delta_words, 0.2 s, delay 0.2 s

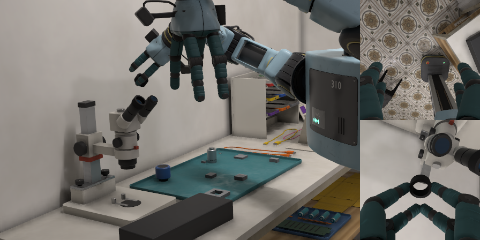R -119 190 1531, -67 61 42, -36 24 -90, 27, tips 19 -20 131, 19 22 131, -19 6 126, -19 -6 126. L 21 138 913, 0 100 0, -28 0 96, 112, tips 19 66 131, 19 -66 131, -19 -66 131, -19 66 131. Base. Camera 567, -1 20 98, 100 5 0

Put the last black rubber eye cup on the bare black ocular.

R right 43 down 28 near 39 tipaway 0 close 15t500514495i500477491m500494497r500506497 L right 1 tipaway 0 B500500500
